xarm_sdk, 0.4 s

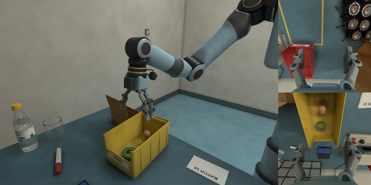R 547 -424 199, 12 1 -99, -11 99 0, 104. L 615 241 214, 0 0 -100, 0 100 0, 104. Camera 879 -57 473, -65 -67 -36, -71 70 -2
right.set_servo_cartesian([547.4, -424.3, 199.5, -179.8, 6.9, -173.8])
right.set_gripper_position(850)
left.set_servo_cartesian([615.3, 241.0, 214.1, -180.0, -0.1, 179.9])
left.set_gripper_position(850)

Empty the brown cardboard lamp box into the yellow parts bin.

right.set_servo_cartesian([544.7, -424.3, 211.9, -180.0, 7.8, -173.8])
right.set_gripper_position(848)
left.set_servo_cartesian([615.2, 240.9, 214.1, -180.0, 0.0, 179.9])
